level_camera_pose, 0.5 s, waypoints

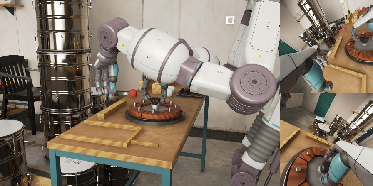R 72 300 1235, 0 100 1, -81 -1 58, 61, tips 22 17 153, 34 99 155, 9 99 155. L -122 225 1004, 0 100 0, 49 0 -87, 57, tips 21 -19 153, 34 -96 155, 9 -97 155. Camera 390, 0 22 98, 100 -1 0
R518575559500600501419499558061t500500500i500500500m500500500 L469556501500600500549500413057t500500500i500500500m500500500

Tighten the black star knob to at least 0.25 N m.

R518575559500600500401500487061 L469556501500600500549500413056t500501500
